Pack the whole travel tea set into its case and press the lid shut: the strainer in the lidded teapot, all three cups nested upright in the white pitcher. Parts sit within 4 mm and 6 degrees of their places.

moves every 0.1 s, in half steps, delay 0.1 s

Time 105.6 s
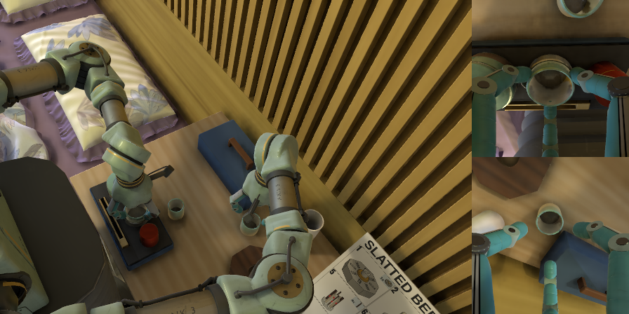C556 R543722359499600500441499581063t500460647i534520646m466519646e538655289 L470735359500600500588500453051t500534646i530484646m472484646e435677420

hold
hold
L499502499
L499504499
hold
hold
Lm526518486
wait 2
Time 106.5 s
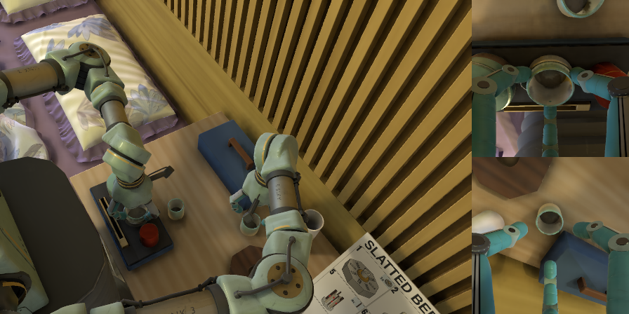C556 R543722359499600500441499581063t500460647i534520646m466519646e538655289 L470736359500600500588500453051t500534646i530484646m472484646e435677419

L499500499t500487496i485510494m514510495
Lt500499500i499500500m500500501
Lt500501500i501499500m499499500
Lt500502500i502499500m498499500
Lt500503500i503499500m498499500
Lm498499500
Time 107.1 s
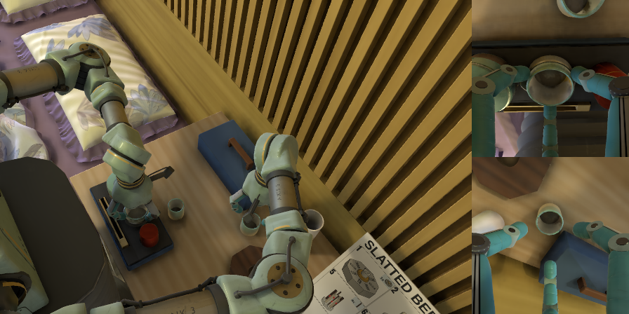C556 R544722359499600500441499581063t500460647i534520646m466519646e538655289 L470736359500600500588500453056t500537646i532482647m470482646e435677419

Lm498499500
Lt500500499
Lt500501500m498499500
Li500499500m498499500
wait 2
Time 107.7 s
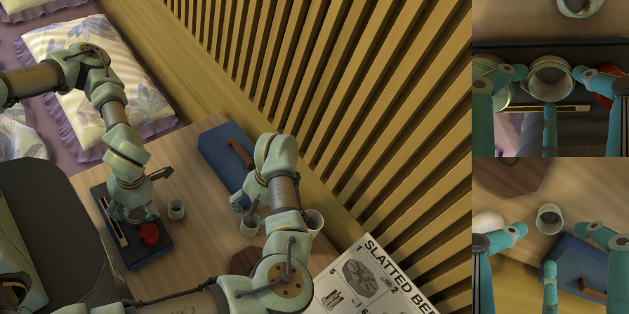C556 R544722359499600500441499581063t500460647i534520646m466519646e538655289 L470736359500600500588500453062t500540646i534481647m467480646e435677419

L497494500m499500500
L497492500
L497486500
L499480499
L500470500
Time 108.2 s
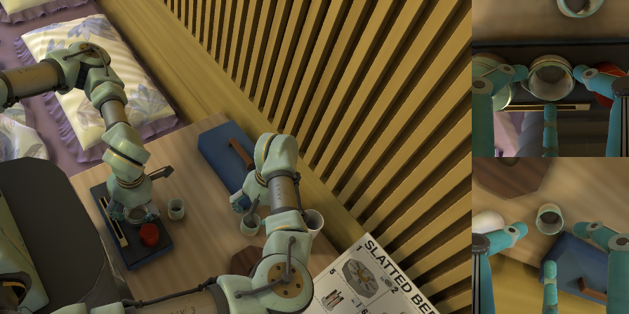C556 R544722359499600500441499581063t500460647i534520646m466519646e538655289 L470735359500600500588500453062t500540646i534481647m466481646e435676420

L500462500
L499454499
L499446499
L500440500500498500500
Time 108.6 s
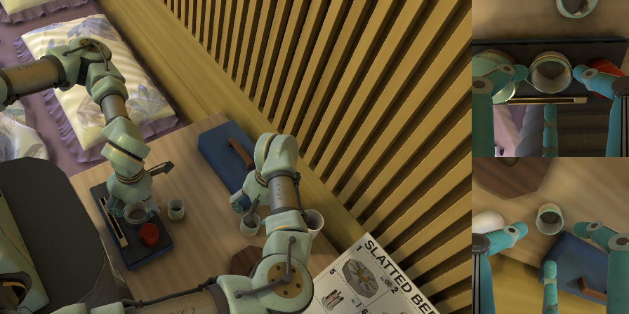C556 R544722359499600500441499581063t500460647i534520646m466519646e538655289 L470729359500600500588500453063t500540646i534481647m466481646e437672420

L503436506500496500500
L511436517500492500500
L521440530500488500500
L531452540500482500500
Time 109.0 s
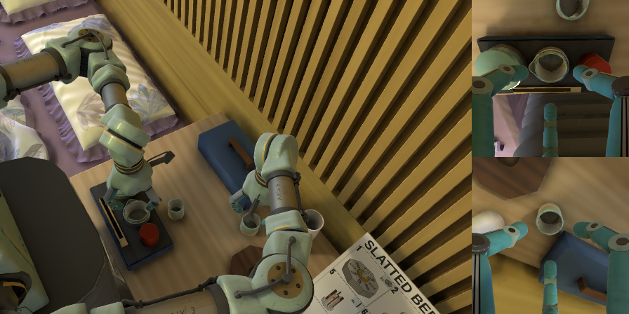C556 R544722359499600500441499581063t500460647i534520646m466519646e538655289 L471719361500600500590500455063t500540646i534481647m466481646e438665422

L539462546500480500500
L542472549500478500500
L541476550500478500500
L542478549500476500500
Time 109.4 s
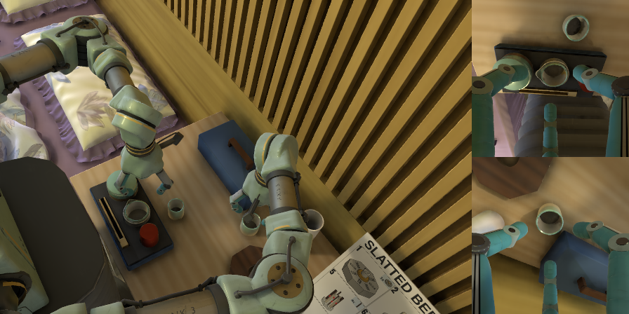C556 R544722359499600500441499581063t500460647i534520646m466519646e538655289 L477713368500600500594500466063t500540646i534481647m466481646e436661424

L543478550500476500500
L545478551500476500500
L545480551501478499500
L543480550501478499500e503490500
